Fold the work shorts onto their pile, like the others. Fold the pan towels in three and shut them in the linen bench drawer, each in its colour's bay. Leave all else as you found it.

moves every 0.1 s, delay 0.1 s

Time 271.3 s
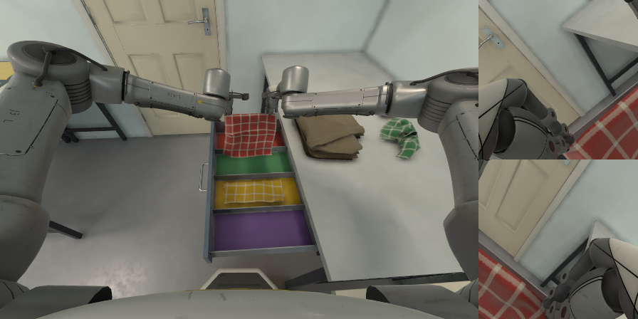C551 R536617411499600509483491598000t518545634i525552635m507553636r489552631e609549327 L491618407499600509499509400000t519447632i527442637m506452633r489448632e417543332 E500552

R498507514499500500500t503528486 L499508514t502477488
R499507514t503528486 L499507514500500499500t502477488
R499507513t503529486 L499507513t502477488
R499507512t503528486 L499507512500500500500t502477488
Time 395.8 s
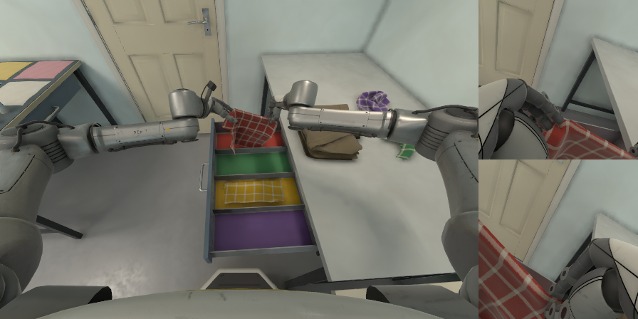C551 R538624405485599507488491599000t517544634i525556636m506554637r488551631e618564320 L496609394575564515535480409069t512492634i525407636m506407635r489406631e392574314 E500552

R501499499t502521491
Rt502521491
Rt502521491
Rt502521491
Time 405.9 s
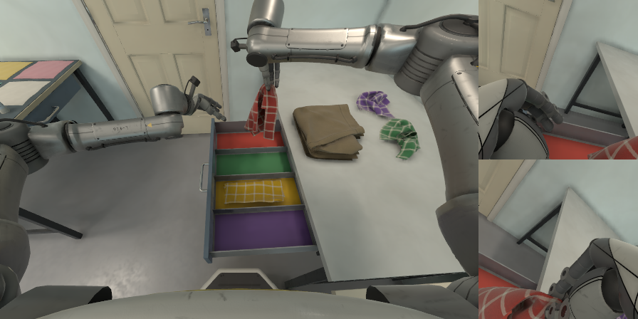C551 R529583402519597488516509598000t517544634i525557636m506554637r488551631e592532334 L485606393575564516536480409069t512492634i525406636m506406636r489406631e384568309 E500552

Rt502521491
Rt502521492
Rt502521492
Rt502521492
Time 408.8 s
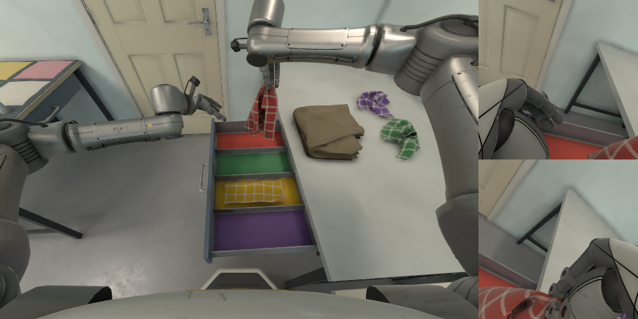C551 R530583402519597488516509598000t517544634i525557636m506554637r488551631e592532334 L485606393575564516536480409069t512492634i525406636m506406636r489406631e384568309 E500552

Rt502521491
Rt502521491
Rt502521492
Rt502521492
Rt502521492
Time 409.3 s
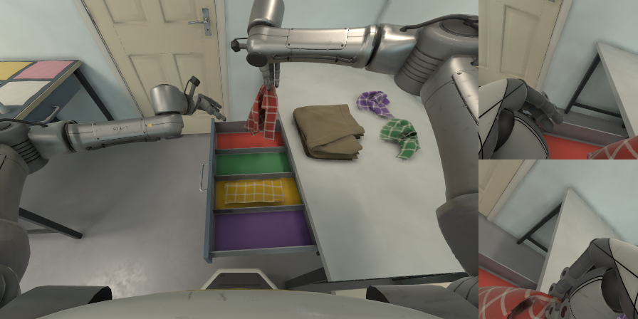C551 R530583402519597488516509598000t517544634i525557636m506554637r488551631e592532334 L485606393575564516536480409069t512492634i525406636m506406636r489406631e384568309 E500552

Rt502521491
Rt502521491
Rt502521491
Rt502521492
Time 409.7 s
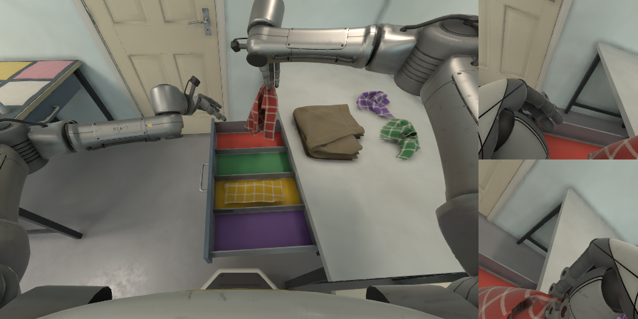C551 R530583402519597488516509598000t517544634i525557636m506554637r488551631e592532334 L485606393575564516536480409069t512492634i525406636m506406636r489406631e384568309 E500552

Rt502521492
Rt502521492 Lt500501500m500501500r500501500
R501499498500501500500t502521491 L501500499t500497500i500504500m500504500r500504500
R501499498500503500500t502521491 Lt501494500i500507500m500508500r500508500
R500499498501505500500t502521491 L502500498501499499500t502491500i500510500m500510500r500510500
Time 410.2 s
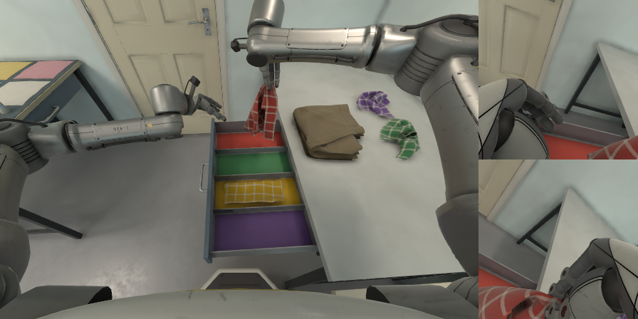C551 R530583402519597488516509598000t517544634i525557636m506554637r488551631e592532334 L485606393575564516536480409068t512492634i525407636m506408636r489407631e384568309 E500552

R499500498501507500500t502521492 L503501498t502490500i500506500m500505500r500505500
R498500497501508500500t502521492 L504502498501498499500t501497500i500505500m500505500r500505500
R498500497501510500500t502521492e487499504 L505501499502498500500t501497500i500504500m500504500
R498500497501511499500t502521491 L506501499502498500500t500501500i500501500m500501500r500503500
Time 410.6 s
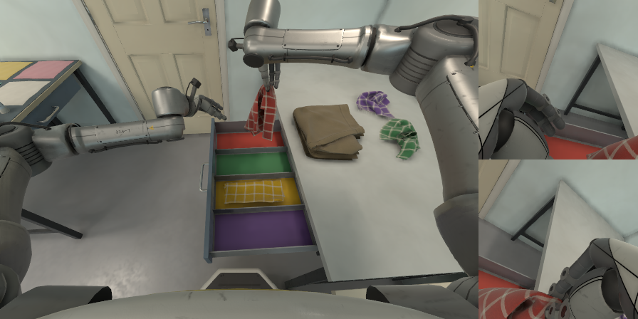C551 R529584402518598487525508596000t517544634i525557636m506554637r488551631e590532335 L486607393576563518537481409049t513482634i525416636m506416636r489416631e384571309 E500552

R497501496501511499500t502521491 L506501499t501490499i500505499m500502499
R498501496501510500500t502521491 L505502499501499499500t500498500i500501500m500501500
R498501497501510500500t502521491 L505501498502498499500t500496500i500503500m500502500
R498501497501511499500t502521491 L506501498502498499500t500502500i500499500m500500501
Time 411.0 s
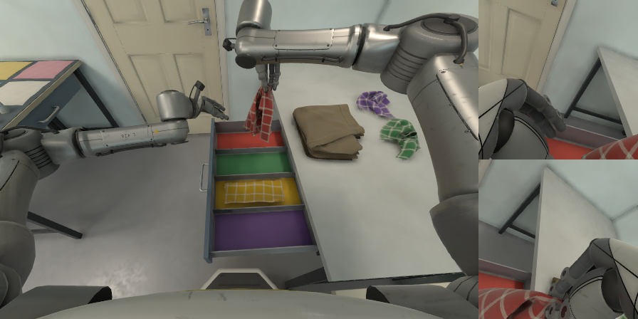C551 R528584400516598486540506591000t517544634i525557636m506554637r488551631e586532336 L488608393576562521539483410040t514477634i525421635m506420635r489419631e386574309 E500552

R497501497501511499500t502521492 L506501499502498499500
R497501497501510500500t502521492e487496502 L505502500
R498501497501510500500t502521492e487489501 L505502499501499499500m500500499
R499500496501511499500t502521491e486487500 L505501499502498499500
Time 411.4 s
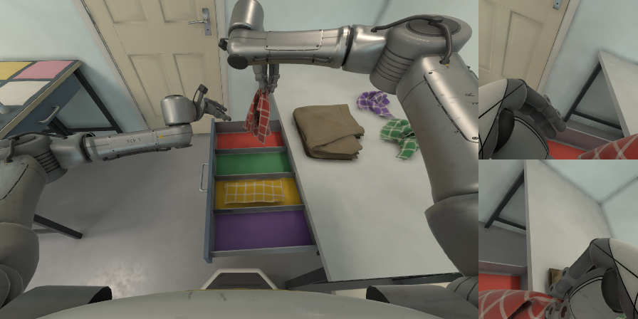C551 R526585400514598485556505583000t517544634i525557636m506554637r488551631e580530336 L491609394576561524541485410042t514479634i525420635m506420636r489419631e389578309 E500552

R498500496501511499500t502521491e485488500 L505501499
R498500497501511500500t502521491e485493501 L505502499501498499500
R498500497501511500500t502521491e486493500 L505502499501498499500
R498501496501510499500t502521491e484492500 L505503499502498500500
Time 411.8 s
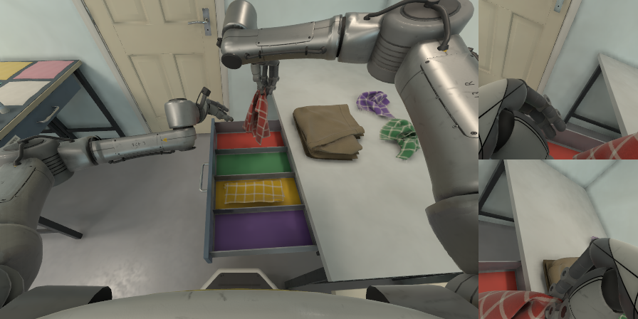C551 R525586399512598484567503574000t517544634i525557636m506554637r488551631e576527337 L492610394576559527543486411042t514479634i525420635m506420635r489419631e390581310 E500552

R498500496502510499500t502521491e483490500 L505501499502498500500
R498500496501511500500t502521492e483489499 L505501498502499499500
R498500497501511500500t502521492e483492499 L505502498502499499500
R498500497501510500500t502521492e484496500 L505502499501498499500
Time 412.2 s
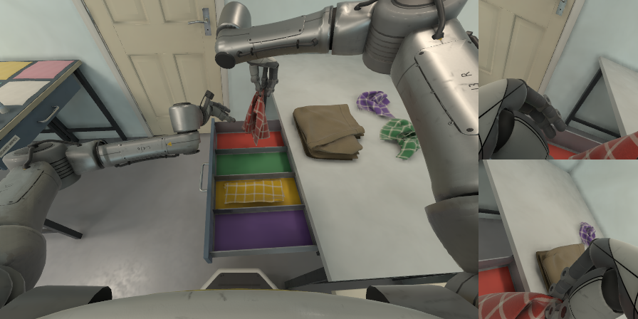C551 R524587397510598484578502562000t517544634i525557636m506554637r488551631e570522336 L494611394576558530545487412042t514479634i525420635m506420635r489419631e392584309 E500552

R499501497501510499500t502521491e484496499 L505501500501498499500
R499501496501510499500t502521491e483495499 L505500499502498500500
R499499496501509500500t502521491e485495499 L505501498
R499499497501507500500t502521491e487497499 L504500498501499499500
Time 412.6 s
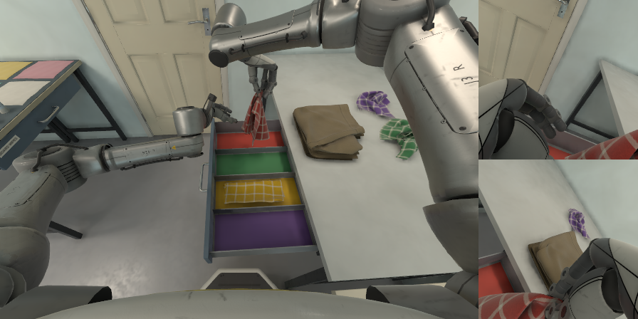C551 R523587397509598484587500549000t517544634i525557636m506554637r488551631e564518335 L496612394575557534548489413042t514479634i525420635m506420635r489419631e394587309 E500552

R499499498501505500500t502521491 L503500499
Rt502521491e492500500
R501499498500501500500t502521492
R501499498t502521492
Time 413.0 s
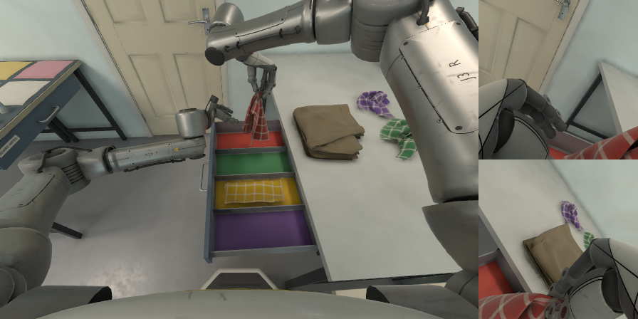C551 R522587396507599485591500542000t517544634i525557636m506554637r488551631e561516335 L497612394575556535548489413042t514479634i525420635m506420635r489419631e395589309 E500552

Rt502521491
Rt502521491
Rt502521491
Rt502521491
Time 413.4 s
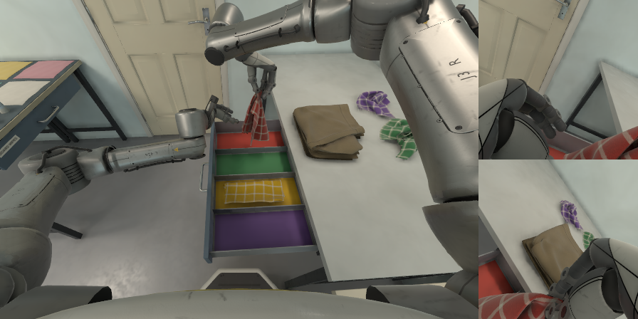C551 R522587396507599485591500542000t517544634i525557636m506554637r488551631e560516335 L497612394575556535548489413042t514479634i525420635m506420635r489419631e395589309 E500552

Rt502521491
Rt502521491
Rt502521492
Rt502521492
Rt502521491
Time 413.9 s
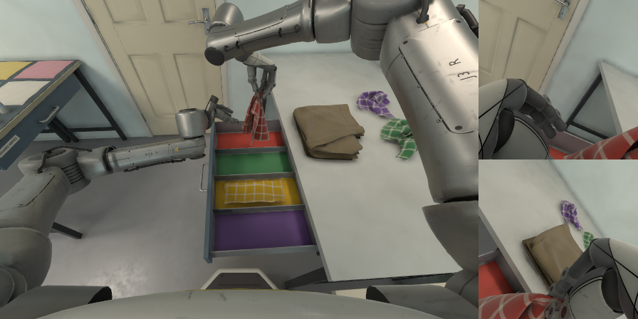C551 R522587396507599484591500542000t517544634i525557636m506554637r488551631e560516335 L497612394575556535548489413042t514479634i525420635m506420635r489419631e395589309 E500552

Rt502521491
Rt502521491
Rt502521491
Rt502521491 L502499499
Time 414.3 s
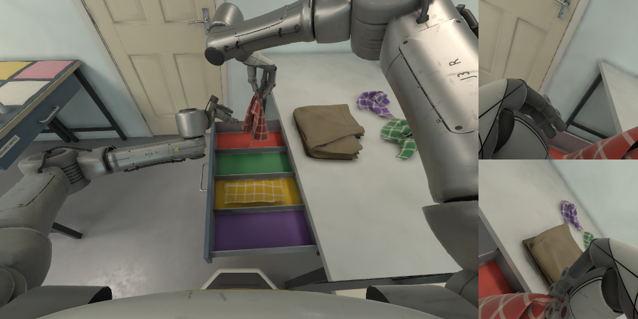C551 R522587396507599484591500542000t517544634i525557636m506554637r488551631e560516335 L497612394575556535548489413042t514479634i525420635m506420635r489419631e395589309 E500552

Rt502521491
Rt502521492
Rt502521492
Rt502521491
Rt502521491
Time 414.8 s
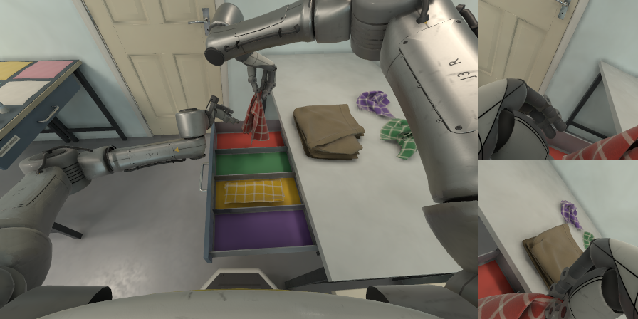C551 R522587396507599484591500542000t517544634i525557636m506554637r488551631e560516335 L497612394575556535548489413042t514479634i525420635m506420635r489419631e395589309 E500552

Rt502521491
Rt502521491
Rt502521491
Rt502521491 Lt500499500m500501500r500501500
Rt502521492 L502500497m500499500r500503500
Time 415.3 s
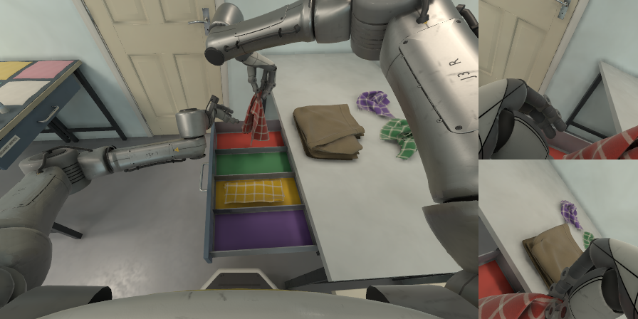C551 R522587396507599485591500542000t517544634i525557636m506554637r488551631e560516335 L497612394575556535548489413042t514479634i525420635m506420635r489419631e395589309 E500552

Rt502521492 L504500496501500499500t500492499i500504500m500502500r500503500e502501500
Rt502521491 L506502495501501497500t500499500i500500501m500500501r500501500
Rt502521491 L507504494501501496500i500499500r500501500
Rt502521491 L509505494501502496500t500491498i500506499m500503499
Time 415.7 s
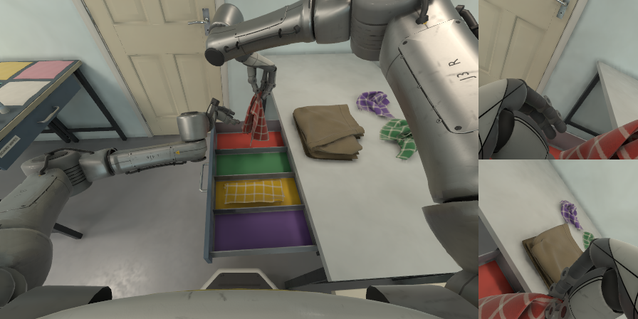C551 R522588396507599485591500542000t517544634i525557636m506554637r488551631e560516335 L499614393578553535547488413039t514476634i525421636m506420636r489422631e396592308 E500552

R501499499t502521491 L510504494502502495500t500500501i500502500m500502500
Rt502521491 L510505495502502495500t500497500i500502500m500502500
Rt502521491 L509506495502502495500t499505501i500498500
Rt502521492 L509505496501501495500i500499500
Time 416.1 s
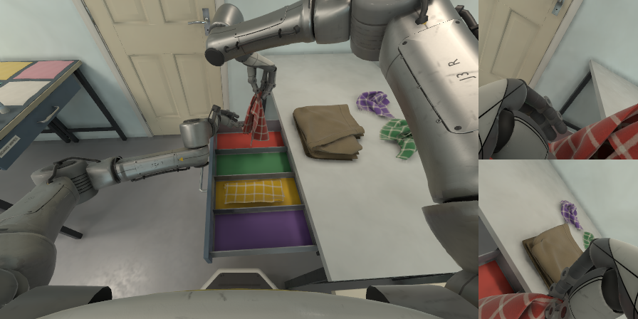C551 R522588396507599484591500542000t517544634i525557636m506554637r488551631e560516335 L503616391582546533543487411034t515473634i525424635m506423635r489422631e398598306 E500552

Rt502521492 L509505497501501496500
Rt502521491 L510505499
Rt502521491 L510505500
Rt502521491 L510504502e509503505
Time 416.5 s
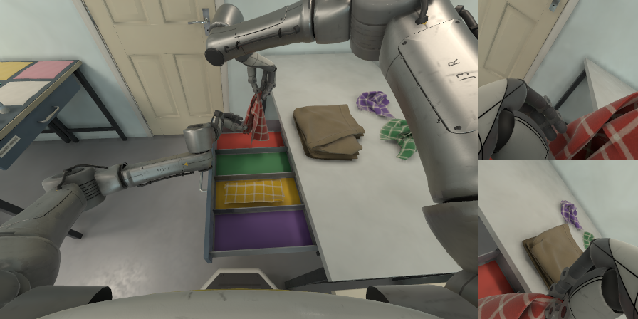C551 R522588396507599485591500542000t517544634i525557636m506554637r488551631e560516335 L507618391584543533542487410036t514475634i525423635m506423635r489422631e400601304 E500552

Rt502521491 L509503503e509502505
Rt502521491 L507501503e508501504
Rt502521491 L505501501e506501502
Rt502521492 Le504501502
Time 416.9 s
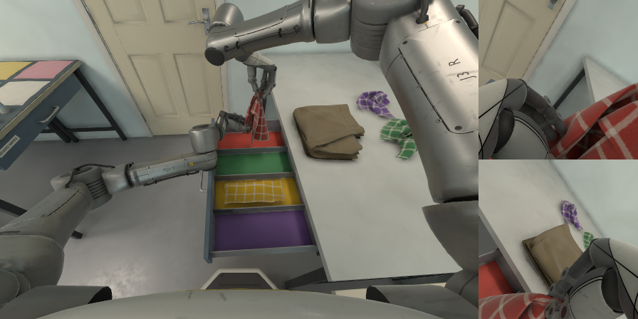C551 R522587396507599485591500542000t517544634i525557636m506554637r488551631e560516335 L510619392584543533542487410036t514475634i525423635m506423635r489422631e404602306 E500552

Rt502521492
Rt502521491
Rt502521491
Rt502521491 L501499499
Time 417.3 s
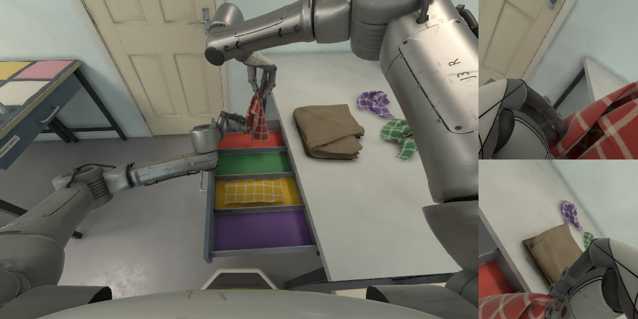C551 R522587396507599484591500542000t517544634i525557636m506554637r488551631e560516335 L510619392584543533542487410036t514475634i525423635m506423635r489422631e404602306 E500552

Rt502521491
Rt502521491
Rt502521491
Rt502521492
Rt502521492i497484494
Rt502521491
Rt502521491
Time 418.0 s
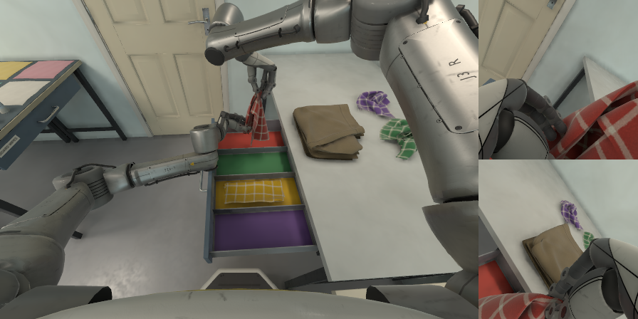C551 R522587396507599485591500542000t517544634i525556636m506554637r488551631e560516335 L510619392584543533542487410036t514475634i525423635m506423635r489422631e404603306 E500552

Rt502522491
Rt502522491
Rt502522491
Rt502522491
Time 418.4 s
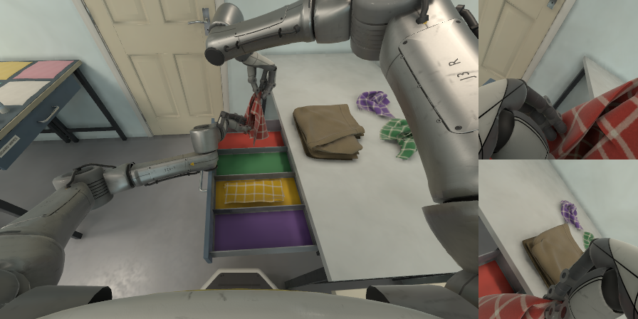C551 R522587396507599485591500542000t517543634i527555636m506554637r488551631e560516335 L510619392584543533542487410036t514475634i525423635m506423635r489422631e404603306 E500552

Rt502522491
Rt502522491
Rt502522491
Rt502522491
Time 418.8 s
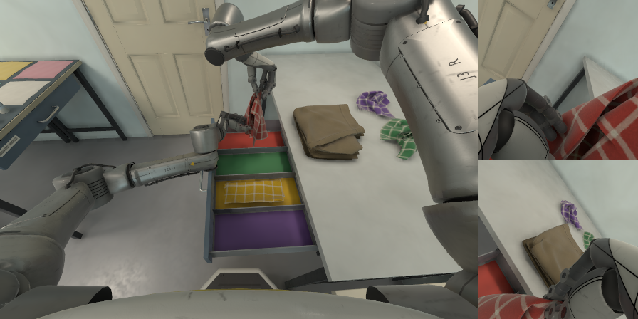C551 R522587396507599485591500542000t517543634i527555636m506554637r488551631e560516335 L510619392584543533542487410036t514475634i525423635m506423635r489422631e404603306 E500552

Rt502522491
Rt502522491
Rt502522491
Rt502522491
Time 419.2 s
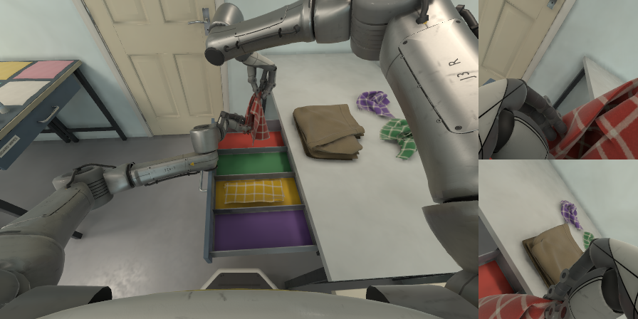C551 R522587396507599485591500542000t517543634i527555636m506554637r488551631e560516335 L510619392584543533542487410036t514475634i525423635m506423635r489422631e404603306 E500552

Rt502522491
Rt502522491
Rt502522491
Rt502522491
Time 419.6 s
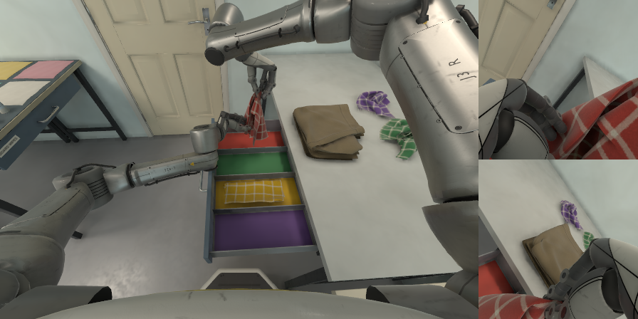C551 R522587396507599485591500542000t517543634i527555636m506554637r488551631e560516335 L510619392584543533542487410036t514475634i525423635m506423635r489422631e404603306 E500552

Rt502522491
Rt502522491
Rt502522491
Rt502522491
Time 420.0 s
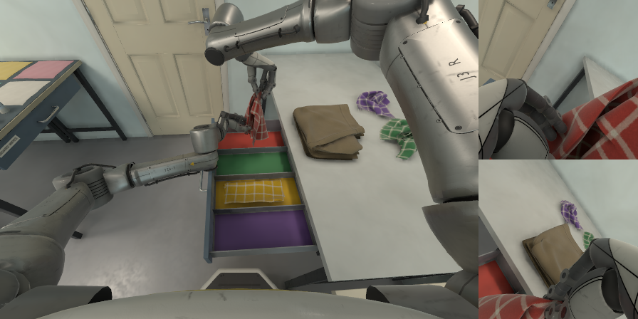C551 R522587396507599485591500542000t517543634i527555636m506554637r488551631e560516335 L510619392584543533542487410036t514475634i525423635m506423635r489422631e404603306 E500552

Rt502522491
Rt502522491 Lt500499500i500501500m500502500r500501500
Rt502522491 Lt501495500i500504500m500505500r500505500
Rt502522491 Li500505500m500505500
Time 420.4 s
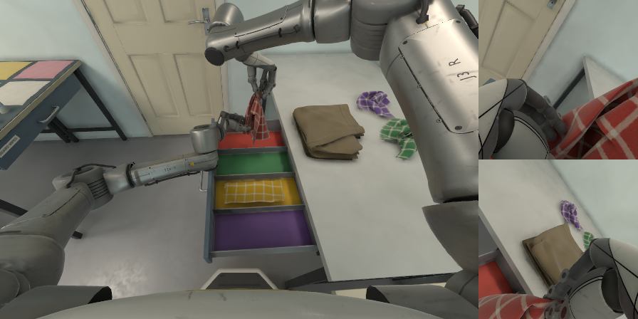C551 R522587396507599485591500542000t517543634i527555636m506554637r488551631e560516335 L510619392584543533542487410036t514475634i525423635m506423635r489423631e404603306 E500552

Rt502522491 Lt501496500i500505500m500505500r500505500
Rt502522491 Lt501496500i500505500m500505500r500505500
Rt502522491 Li500505500m500505500r500505500
Rt502522491 Lt501497500i500505500m500505500r500505500
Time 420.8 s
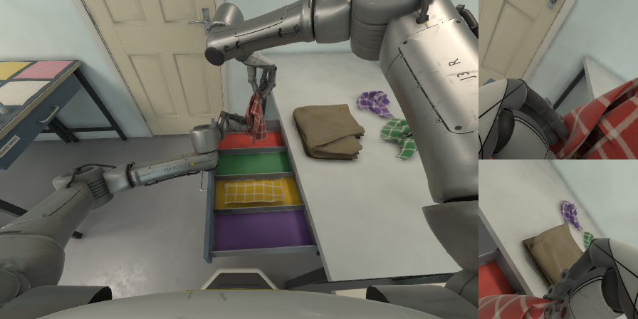C551 R522587396507599485591500542000t517543634i527555636m506554637r488551631e560516335 L510619392584543533542487410024t515470634i525429635m506430636r489429631e404603306 E500552

Rt502522491 Lt501497500i500505500m500505500r500505500
Rt502522491 Lt501496500i500505500m500505500r500505500
Rt502522491 Li500505500m500506500r500505500
Rt502522491 Lt501496500i500505500m500506500r500505500
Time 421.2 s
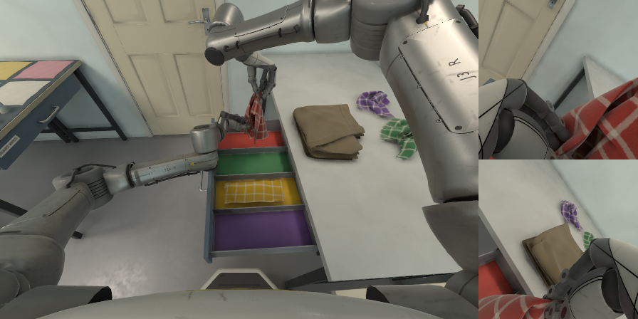C551 R522587396507599485591500542000t517543634i527555636m506554637r488551631e560516335 L510619392584543533542487410014t516466634i525436635m506436636r489435631e404603306 E500552

Rt502522491 Lt501496501i500505500m500506500r500505500
Rt502522491 Li500505500m500506500r500505500
Rt502522491 Lt501495500i500506500m500506500r500505500
Rt502522491 Lt501494500i500506500m500506500r500505500
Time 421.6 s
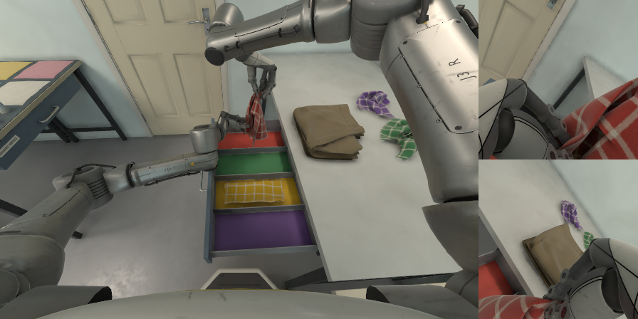C551 R522587396507599485591500542000t517543634i527555636m506554637r488551631e560516335 L510619392584543533542487410003t517461635i525442636m506444636r489442631e404603306 E500552

Rt502522491 Lt501493499i500506498m500504499r500505500
Rt502522491 Lt501493500r500504500
Rt502522491 Lt501492498i499504499m500503498
Rt502522491 Lt502484495i498507497m500505497
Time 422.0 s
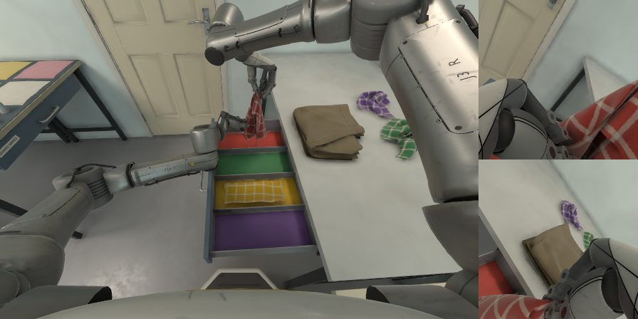C551 R522587396507599485591500542000t517543634i527555636m506554637r488551631e560516335 L510619392584543533542487410000t517461636i525447635m506447636r489448632e404603306 E500552

Rt502522491 Lt503478492i497511496m499507497
Rt502522491 Lt503476491i497512495m499507496
Rt502522491 Lt503477491i496512495
Rt502522491 Lt503477491
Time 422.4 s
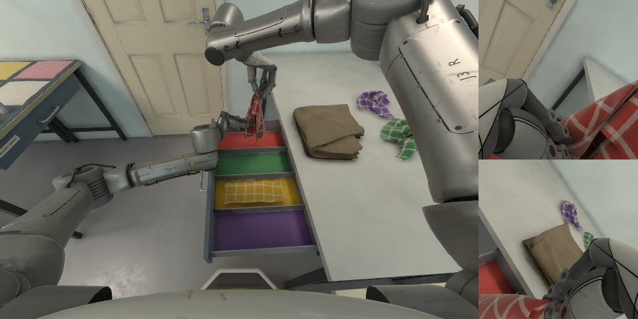C551 R522587396507599485591500542000t517543634i527555636m506554637r488551631e560516335 L510619392584543533542487410000t517459636i526447635m506447636r489449632e404603306 E500552

Rt502522491 Lt503478492
Rt502522491 Lt503478492
Rt502522491 Lt503478492
Rt502522491 Lt503478492
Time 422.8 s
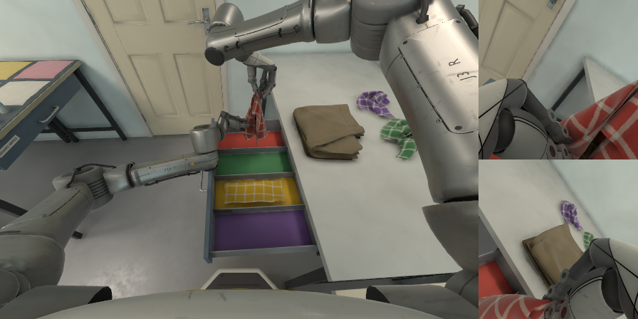C551 R522587396507599485591500542000t517543634i527555636m506554637r488551631e560516335 L510619392584543533542487410000t517458635i525446636m506447636r489449632e404603306 E500552

Rt502522491 Lt503478492
Rt502522491 Lt503478492
Rt502522491 Lt503478492
Rt502522491 Lt503478492
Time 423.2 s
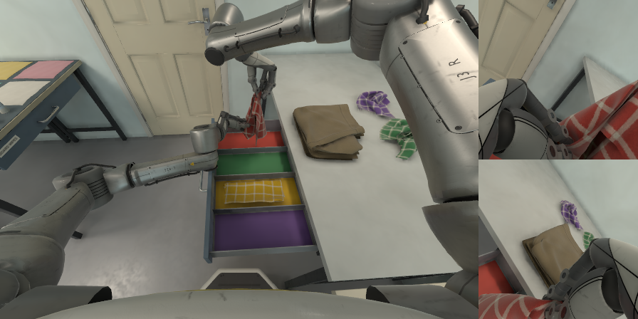C551 R522587396507599485591500542000t517543634i527555636m506554637r488551631e560516335 L510619392584543533542487410000t517458635i525446636m506447636r489449632e404603306 E500552

Rt502522491 Lt503478492
Rt502522491 Lt503478492
Rt502522491 Lt503478492
Rt502522491 Lt503478492
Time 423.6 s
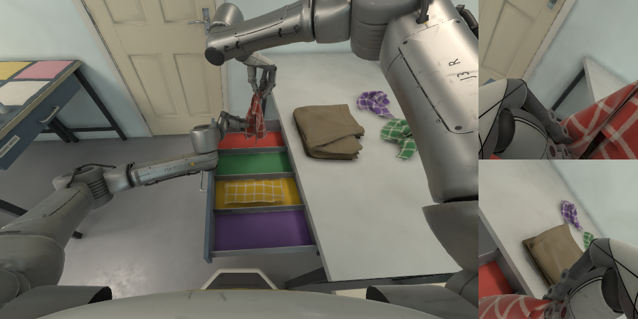C551 R522587396507599485591500542000t517543634i527555636m506554637r488551631e560516335 L510619392584543533542487410000t517458635i525446636m506447636r489449632e404603306 E500552

Rt502522491 Lt503478492
Rt502522491 Lt503478492
Rt502522491 Lt503478492
Rt502522491 Lt503478492
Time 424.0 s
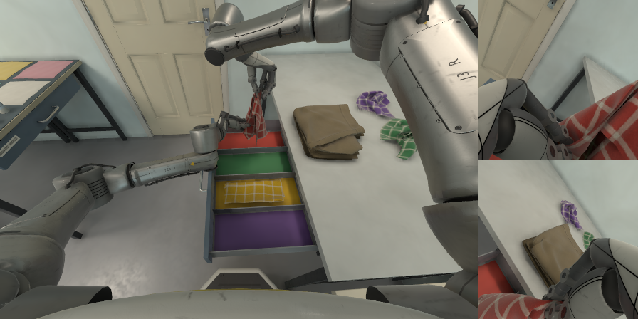C551 R522587396507599485591500542000t517543634i527555636m506554637r488551631e560516335 L510619392584543533542487410000t517458635i525446636m506447636r489449632e404603306 E500552

Rt502522491 Lt503478492
Rt502522491 Lt503478492
Rt502522491 Lt503478492
Rt502522491 Lt503478492
R501499498500499500500t502522491 L500498499t503478492
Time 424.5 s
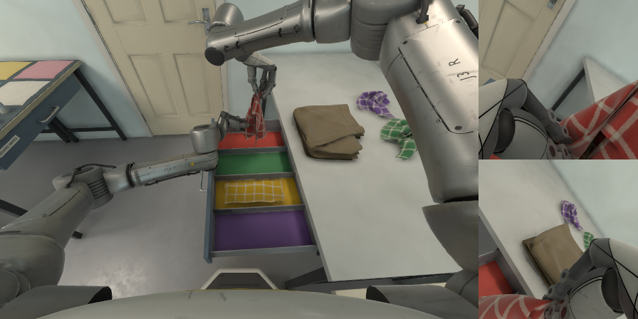C551 R522587396507599485591500542000t517543634i527555636m506554637r488551631e560516335 L510619392584543533542487410000t517458635i525446636m506447636r489449632e404603306 E500552

R501499498501497500500t502522491 L499498499500501501500t503478492
R502499498501495501500t502522491 L497498499501501503500t503478492
R503499498501493501500t502522491 L496497498501501505500t503478492
R503499498502492501500t502522491 L495497498500502506500t503478492
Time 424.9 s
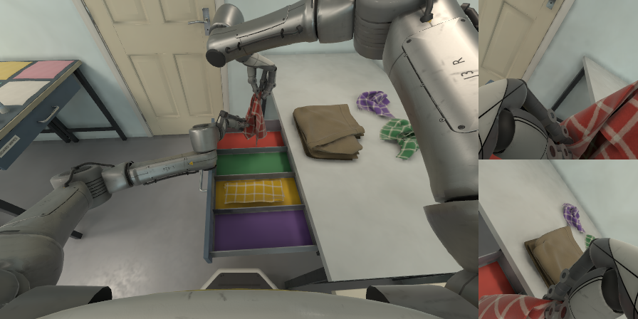C551 R522587396508599485589500546000t517543634i527555636m506554637r488551631e562515334 L509619392583544533542488410000t517458635i525446636m506447636r489449632e403601306 E500552

R503499498503491501500t502522491 L494496498500503506500t503478492
R504498498502490501500t502522491 L493495499501503507500t503478492
R504499498502489501500t502522491 L493495499501502507500t503478492
R504499498502489501500t502522491 L494495499500502507500t503478492e493481508
